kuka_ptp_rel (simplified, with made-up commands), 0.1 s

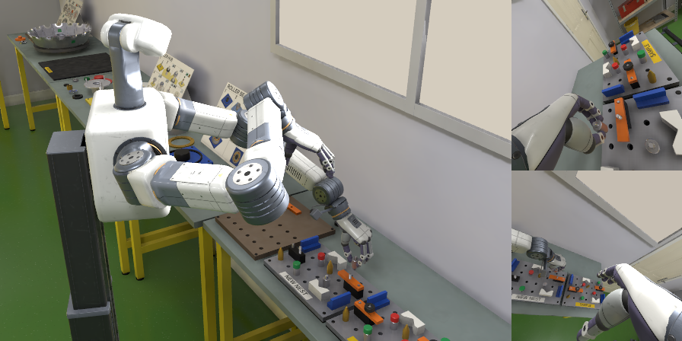R joints 108 50 -81 128 -103 93 -103, 461 -150 454, 0 0 -100, 100 0 0, 96, tips 15 -12 123, 21 106 124, 4 106 125, -13 107 122, -28 104 102. L joints 70 14 -100 60 74 -29 9, 657 -17 79, 2 -2 -100, -70 71 -3, 14, tips 15 -33 124, 23 -63 125, 6 -62 125, -10 -43 56, -22 -42 51. Torso joints 888. Base. Camera 133 -1459 1126, 14 88 -44, 99 -16 -1

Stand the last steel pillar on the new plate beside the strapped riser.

R: PTP_REL {A1 0.00, A2 -0.06, A3 -0.01, A4 -0.01, A5 -0.01, A6 0.02, A7 0.04}
L: PTP_REL {A1 -0.89, A2 -1.44, A3 0.17, A4 -2.41, A5 -0.83, A6 0.37, A7 0.99}
L: GRIP(0.1)
